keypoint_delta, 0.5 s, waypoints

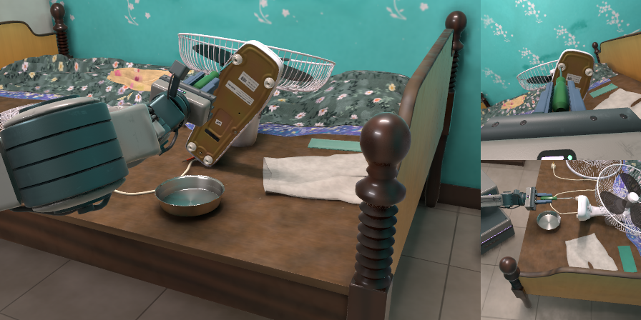R -71 247 989, 41 -14 90, 88 31 -36, 23. Camera 1007, -1 39 92, 100 2 0

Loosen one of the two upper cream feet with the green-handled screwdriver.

R501502502527497487476502512
